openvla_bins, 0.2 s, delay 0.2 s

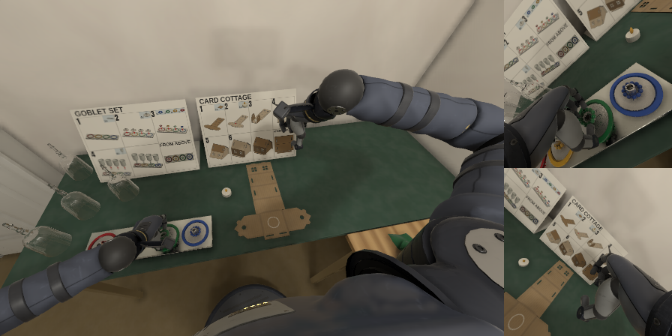R 104 -82 537, 0 63 78, -34 -73 59, 29, tips 16 17 107, 16 77 107, 6 44 74, -10 40 66, -21 39 60. L -299 230 637, 0 62 78, 12 78 -62, 20, tips 17 -22 107, 17 -70 108, 6 -45 65, -10 -41 58, -21 -41 53. Base. Head -20 51. Camera 673, 0 -62 -78

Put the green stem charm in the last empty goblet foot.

128 128 128 128 128 128 76 128 128 128 128 128 128 128 128 128 128 128 128 128 128 128 129 131 131 128 128 128 14 128 128 128 128 128 128 128 128 128 128 128 128 128 128 128 128 128 128 128 128
